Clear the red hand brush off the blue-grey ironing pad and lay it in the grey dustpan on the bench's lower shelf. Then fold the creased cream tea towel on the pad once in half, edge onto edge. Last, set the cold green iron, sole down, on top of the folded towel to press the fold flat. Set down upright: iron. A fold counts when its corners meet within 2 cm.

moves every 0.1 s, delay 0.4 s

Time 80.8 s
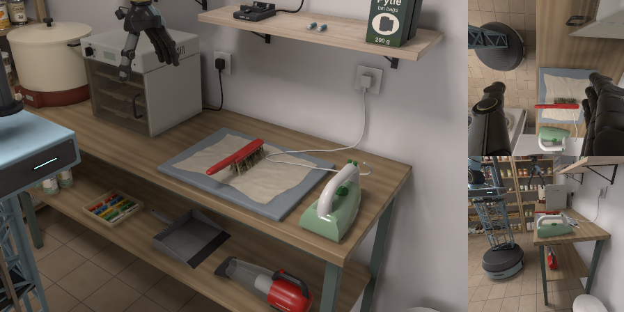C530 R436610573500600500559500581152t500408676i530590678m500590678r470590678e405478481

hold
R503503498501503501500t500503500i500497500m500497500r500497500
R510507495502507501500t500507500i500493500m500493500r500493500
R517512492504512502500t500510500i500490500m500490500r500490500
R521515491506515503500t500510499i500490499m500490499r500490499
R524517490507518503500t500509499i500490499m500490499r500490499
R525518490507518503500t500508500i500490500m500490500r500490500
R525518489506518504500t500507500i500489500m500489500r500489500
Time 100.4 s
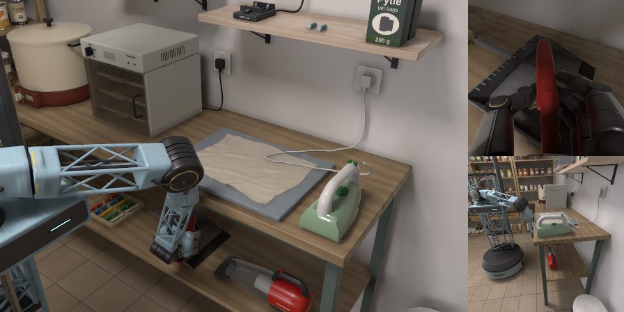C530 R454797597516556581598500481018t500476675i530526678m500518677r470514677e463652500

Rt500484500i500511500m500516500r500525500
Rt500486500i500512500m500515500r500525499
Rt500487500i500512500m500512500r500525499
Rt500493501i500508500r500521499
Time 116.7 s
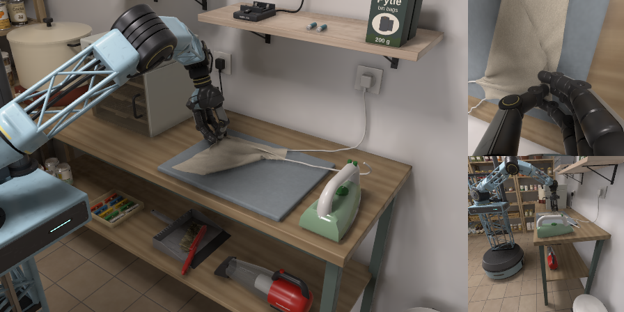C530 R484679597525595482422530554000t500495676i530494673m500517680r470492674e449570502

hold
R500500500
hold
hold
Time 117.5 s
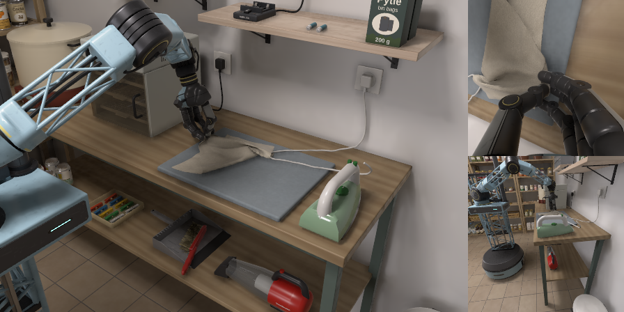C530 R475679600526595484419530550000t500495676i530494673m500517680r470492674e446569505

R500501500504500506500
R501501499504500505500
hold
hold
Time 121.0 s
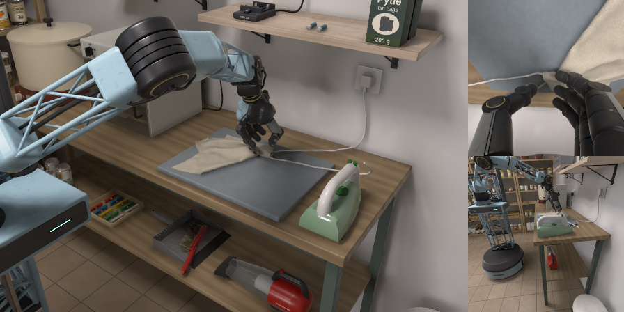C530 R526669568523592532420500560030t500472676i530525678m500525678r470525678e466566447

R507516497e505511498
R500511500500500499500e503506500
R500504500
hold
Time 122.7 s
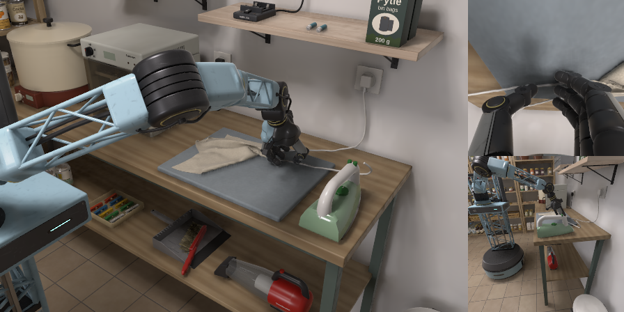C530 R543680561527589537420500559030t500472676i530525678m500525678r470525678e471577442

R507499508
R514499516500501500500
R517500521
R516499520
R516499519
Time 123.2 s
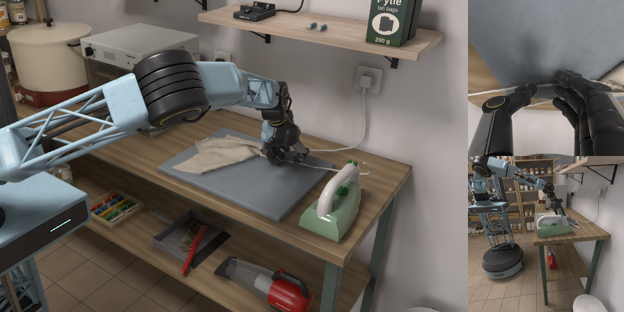C530 R544680561527589537420500559030t500472676i530525678m500525678r470525678e471576441

R516499520
R517500520
R517500521
R516500521e502520523
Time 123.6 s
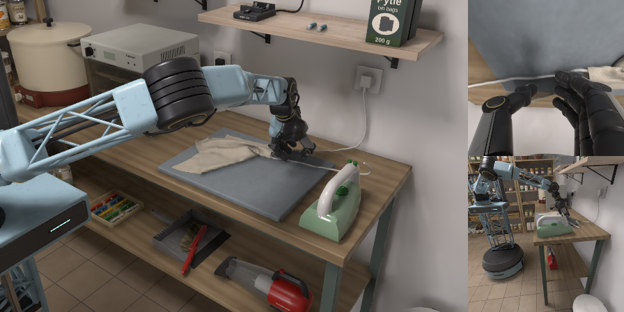C530 R550680569527589536420499560030t500472676i530525678m500525678r470525678e473582449

R516500520
R517500520
R517499520
R514500519
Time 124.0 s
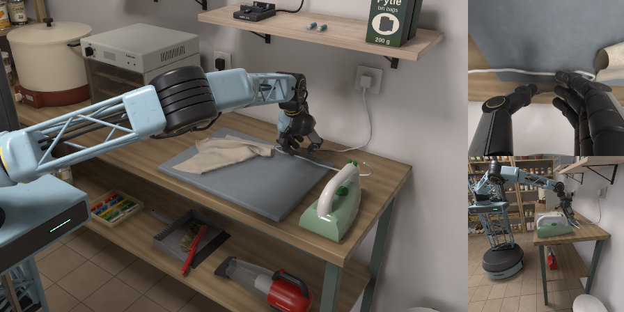C530 R557680578526589536420499560030t500472676i530525678m500525678r470525678e475589459

R512500515
R507500509
hold
hold
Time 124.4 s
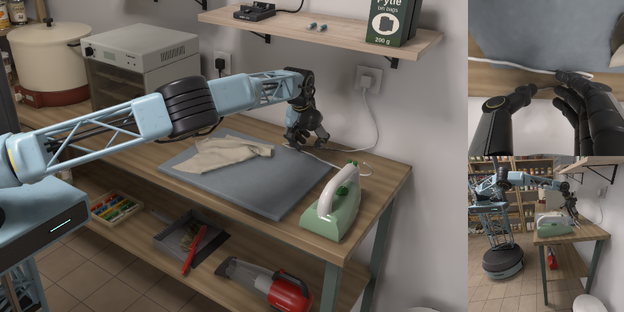C530 R564680586526589536420499560030t500472676i530526678m500525678r470525678e475598470

R500500499500500499500
R499498499
R493489499
R485480498
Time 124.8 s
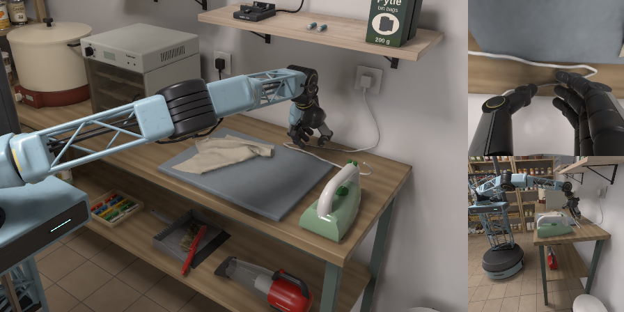C530 R567680589527589536420500560030t500472676i530526678m500525678r470525678e474602477

R472480502497500502500
R462488506495500504500e494480500
R458496510494500505500
R461500509494500505500
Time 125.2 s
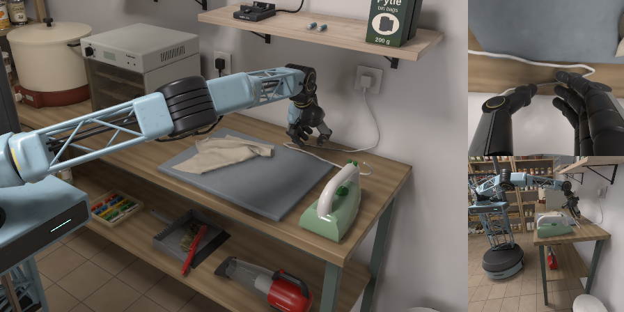C530 R565677589528589536420500560030t500472676i530526678m500525678r470525678e474600475

R466505508495500504500
R473510507496500503500
R484515503
R491516502
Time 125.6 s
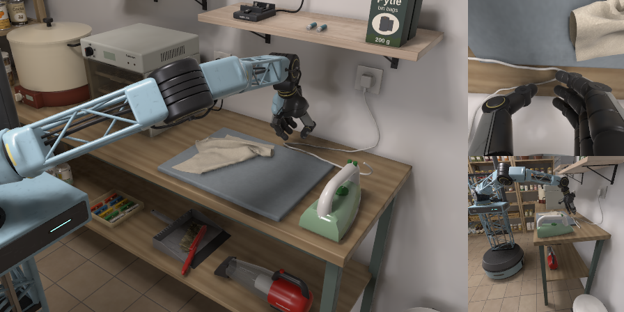C530 R550673591524592530420500560030t500472676i530526678m500525678r470525678e471591474

R496511501
hold
hold
R500499499
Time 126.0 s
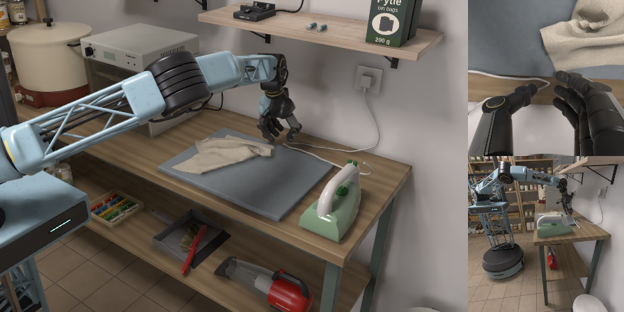C530 R541678593521594526420501560030t500472676i530526678m500525678r470525678e470588477

hold
hold
hold
R500499499
hold
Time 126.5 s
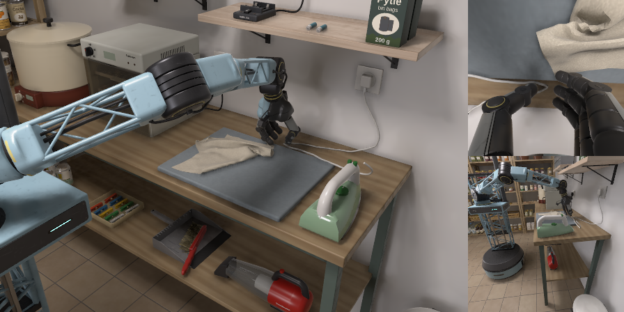C530 R540680594520594526420501560030t500472676i530526678m500525678r470525678e470589477

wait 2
R499501499
R497502498
R497503498
hold
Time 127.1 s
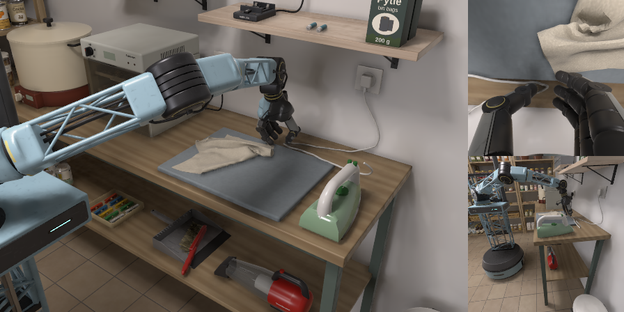C530 R540680593520594526420500560030t500472676i530526678m500525678r470525678e470589477

R500501500
R500501500
hold
hold
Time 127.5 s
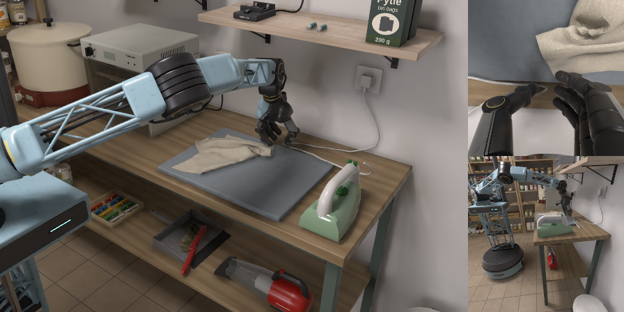C530 R539681593520594526420501560030t500472676i530526678m500525678r470525678e470588476

R501500502500500501500
R501500507499499501500
R501500511
R499498513
R500498512
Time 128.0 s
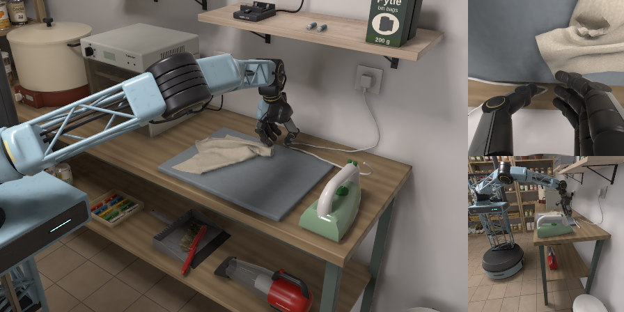C530 R540681593520594526420500560030t500472676i530525678m500525678r470525678e470589477

R500499512
R500500510
hold
hold
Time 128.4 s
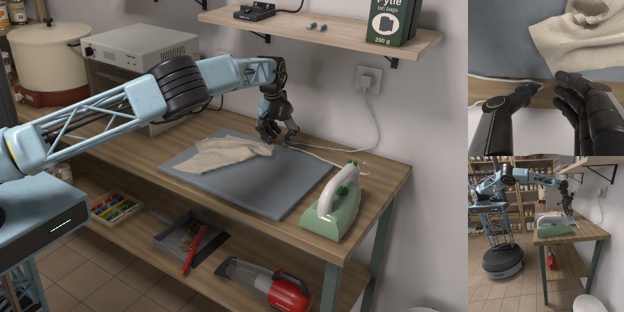C530 R540681597519595526420500559030t500472676i530525678m500525678r470525678e469591481

hold
R498493493501500500500
R497489486
R497495484
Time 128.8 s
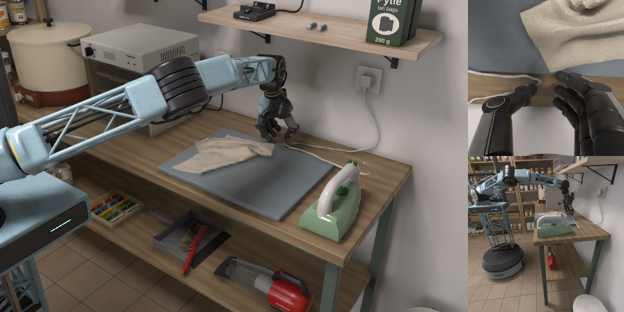C530 R540681601519595525420500559030t500472676i530525678m500525678r470525678e468593485

R497506489
R499509496500500500500
hold
hold
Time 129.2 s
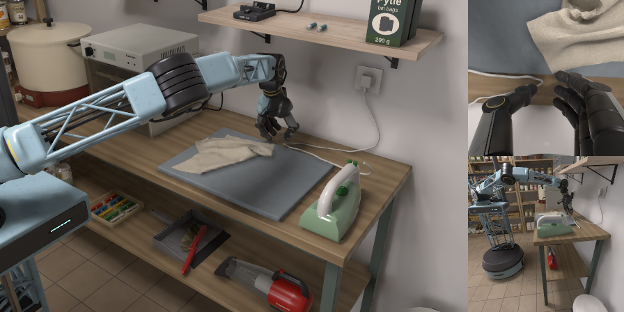C530 R540678598519595526420500560030t500472676i530525678m500525678r470525678e469590482

hold
hold
R499500499
R500501500
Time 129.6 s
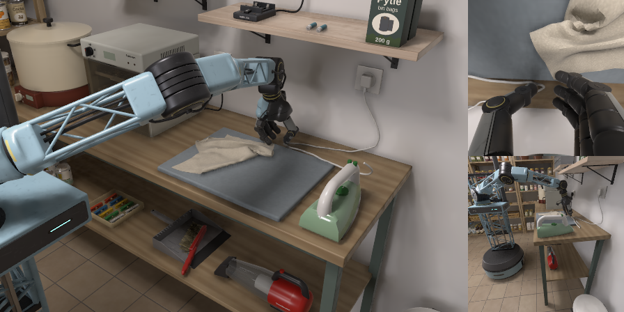C530 R539680595520594527420500560030t500472676i530525678m500525678r470525678e469589479

R500502500
R500502501
R500502500
hold
R501502500
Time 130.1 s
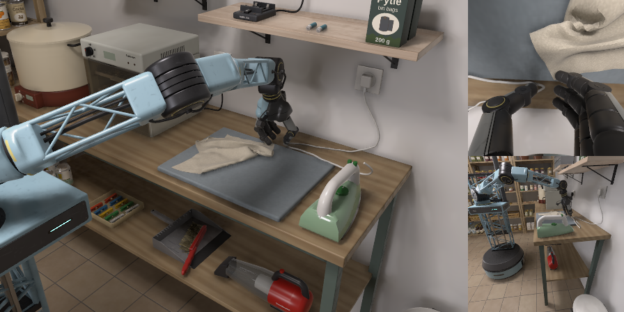C530 R539681595519594526420500560030t500472676i530525678m500525678r470525678e470589479

Ri500501501
hold
Ri500502501
hold
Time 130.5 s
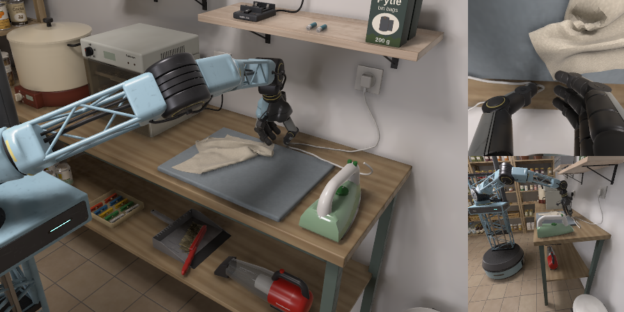C530 R539681596519595526420500560030t500472676i530525677m500525678r470525678e470590479

R500502503
R501502506
R500501508
R500501507500501499500i500503502
R500500507
R500501508
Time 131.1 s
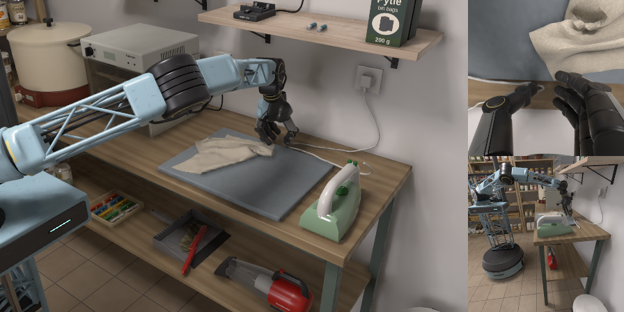C530 R539681596519595526420499560030t500472676i530525677m500525678r470525678e470590480

R500501508i500503501
R500501507
R500501505
Ri500503501
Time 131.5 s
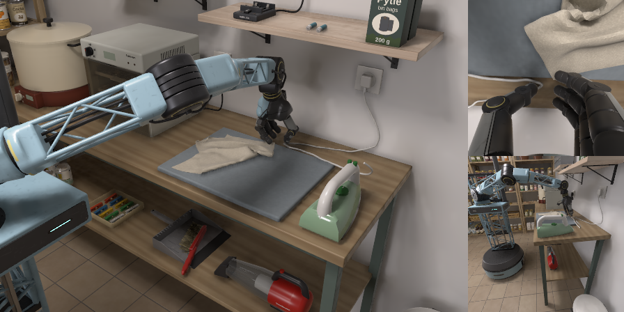C530 R540681599520595526420500560030t500472676i530525678m500525678r470525678e469591483

hold
hold
R500501502
R501502505
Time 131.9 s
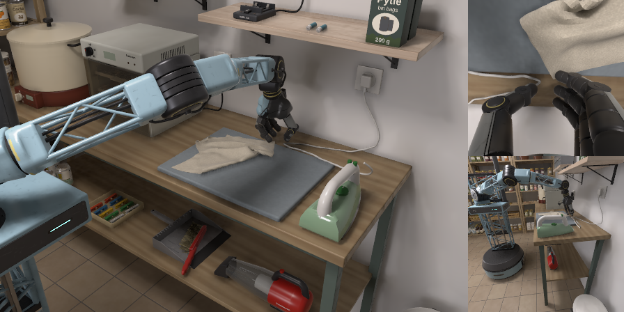C530 R540681601520595526420500560030t500472676i530525678m500525678r470525678e468593485

R501502506i500503501
R502503506
R502503506
R501504506i500504501
R500505505
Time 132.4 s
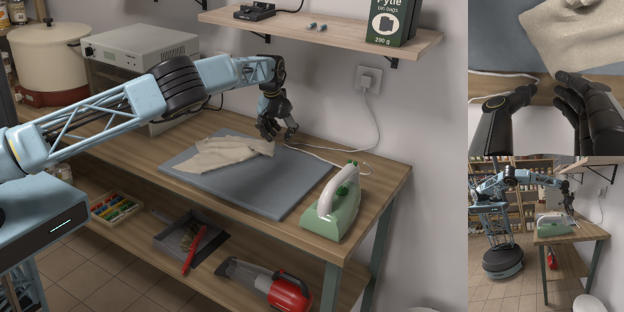C530 R540681602520595526420500560030t500472676i530525678m500525678r470525678e468593486

R499505504
R500506504
R500506505i500506502
R500505505i500507503
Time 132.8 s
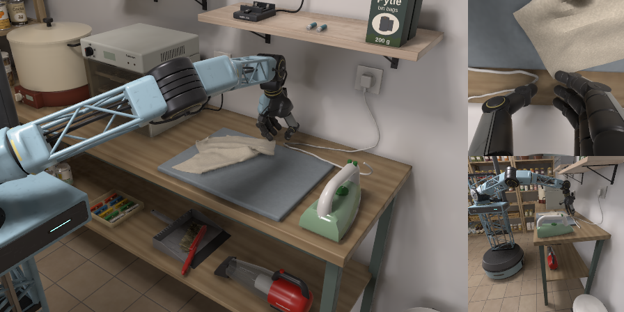C530 R541681604519595526420500560030t500472676i530524677m500525678r470525678e467595489

R501503505i500507503
R501500505
R501499507i500504501
R502499508i500499499
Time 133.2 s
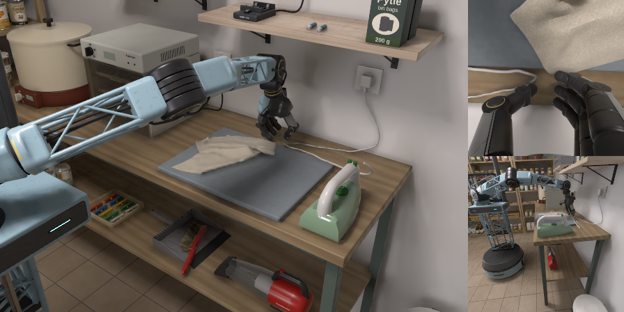C530 R541682606519595526420500560030t500472676i530524677m500525678r470525678e467596491

R502499507i500496498
R502500505
Ri500497499
hold
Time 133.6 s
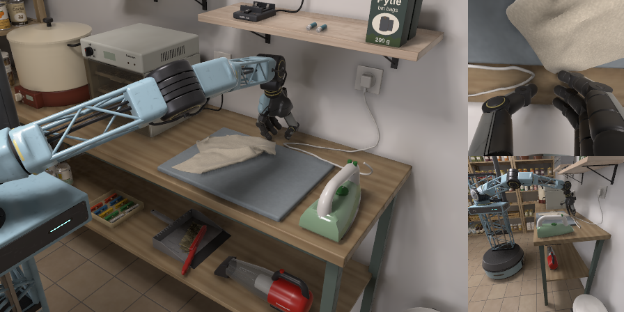C530 R541683608520595526420500560030t500472676i530530680m500525678r470525678e466598493

hold
R499489496500499500500
R499480491
R498481480
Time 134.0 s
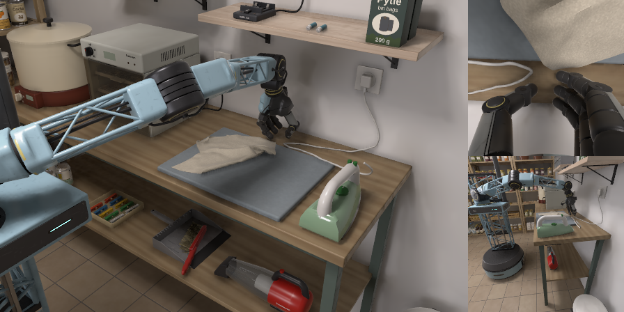C530 R542683610520595526420500560030t500472676i530527678m500525678r470525678e465600496

R498491472
R498499468
R498502472
R498507480
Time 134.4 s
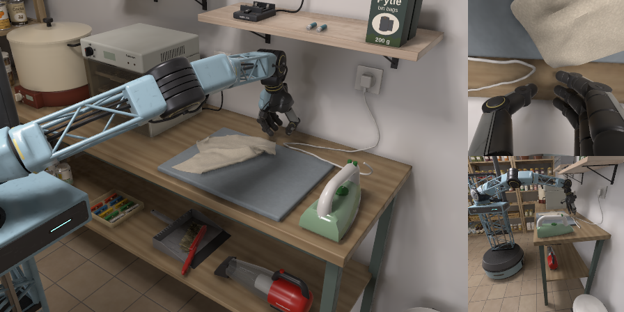C530 R542678608520594526420500560030t500472676i530526678m500525678r470525678e465597494

R499512488
R499510495
hold
hold
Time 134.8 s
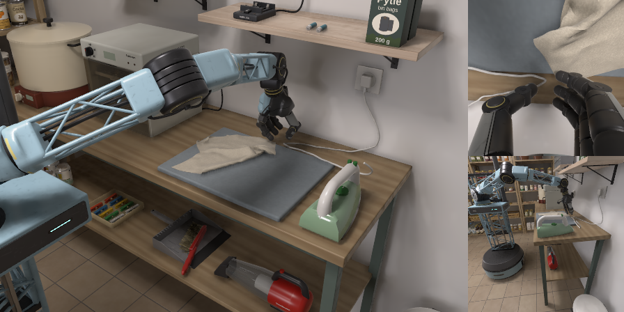C530 R541677596520594526420501560030t500472676i530526678m500525678r470525678e468588481

hold
hold
hold
R500500500
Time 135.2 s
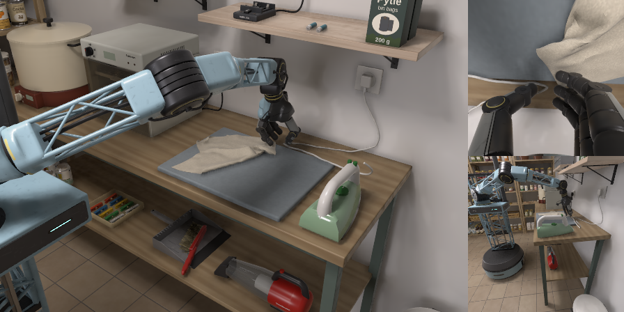C530 R540680594520594526420500560030t500472676i530526678m500525678r470525678e469588479

R500501500
R500502500
R501502500
R501502500
R500503501
hold
R500502500i500500501
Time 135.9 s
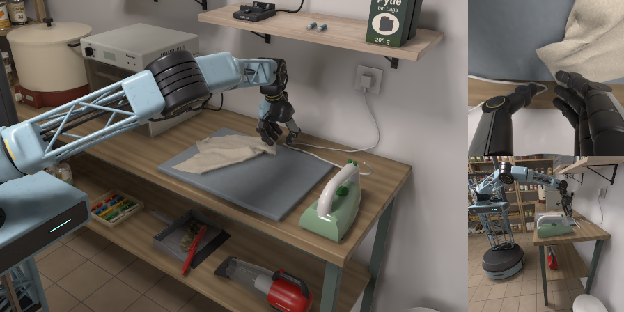C530 R541681594520595526420500560030t500472676i530526678m500525678r470525678e469588479

hold
Ri500501501
Ri500501501
R500502501
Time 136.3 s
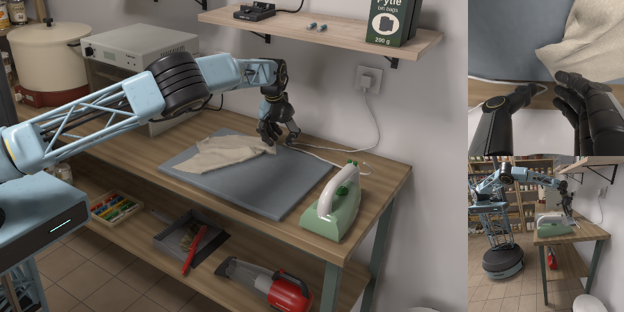C530 R541681594519595526420500560030t500472676i530525677m500525678r470525678e469589479

R499502504
R498502507i500502501
R498502508
R497501508i500504502
R497501508i500505502
R497501508
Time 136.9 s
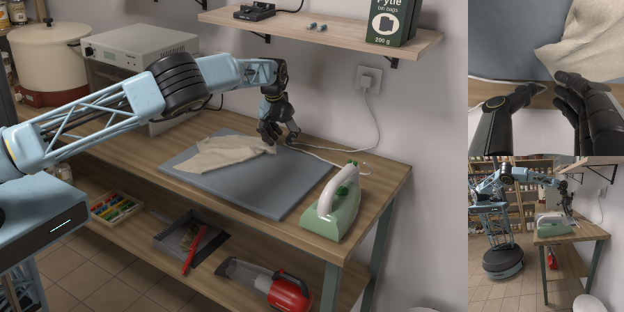C530 R541681595519595526420500560030t500472676i530523677m500525678r470525678e469589480

R497501508i500506502
R497501508
R497501508i500506502
R498501506i500506502
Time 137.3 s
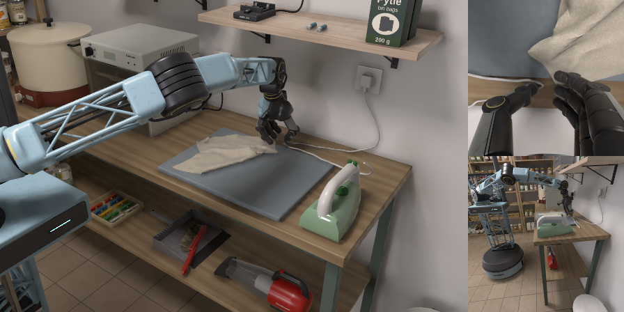C530 R540681598519595526420500560030t500472676i530523678m500525678r470525678e468590483

Ri500506502
R499501501i500506502
hold
hold
